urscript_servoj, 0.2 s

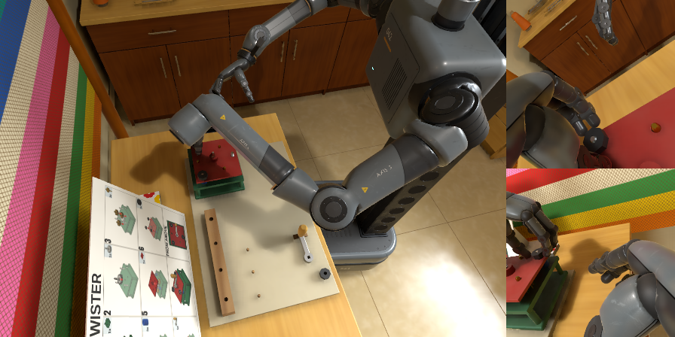R joints 20 70 -41 104 -65 23 -168, 526 -115 116, -9 80 -60, 100 9 -3, 96, tips 17 -13 122, 29 106 123, 6 107 125, -18 107 121. L joints 50 34 -36 86 75 -75 -30, 633 57 116, 0 1 -100, -28 96 1, 33, tips 17 -22 124, 26 -71 125, 6 -71 124, -13 -40 66. Torso joints 630. Base. Camera 509 615 827, -4 -55 -84, -100 4 2
servoj([0.3516, 1.2294, -0.7188, 1.8151, -1.1310, 0.4092, -2.9404]) # right
rq_move(0) # right
set_thumb([0.017, -0.013, 0.122]) # right
set_index([0.029, 0.106, 0.123]) # right
set_middle([0.006, 0.107, 0.125]) # right
set_ring([-0.018, 0.107, 0.121]) # right
servoj([0.8785, 0.5901, -0.6303, 1.5051, 1.3046, -1.3087, -0.5157]) # left
rq_move(167) # left
set_thumb([0.017, -0.022, 0.124]) # left
set_index([0.026, -0.071, 0.125]) # left
set_middle([0.006, -0.071, 0.124]) # left
set_ring([-0.013, -0.040, 0.066]) # left
set_torso([0.630])
set_base([0.000, 0.000, 0.0000])

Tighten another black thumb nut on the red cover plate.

servoj([0.3523, 1.2299, -0.7194, 1.8153, -1.1317, 0.4090, -2.9390]) # right
servoj([0.7795, 0.6191, -0.6643, 1.6879, 0.9811, -1.2157, 0.0226]) # left
set_thumb([0.017, -0.021, 0.124]) # left
set_index([0.026, -0.072, 0.125]) # left
set_middle([0.006, -0.072, 0.124]) # left
set_ring([-0.013, -0.040, 0.067]) # left
set_base([0.000, 0.000, -0.0003])
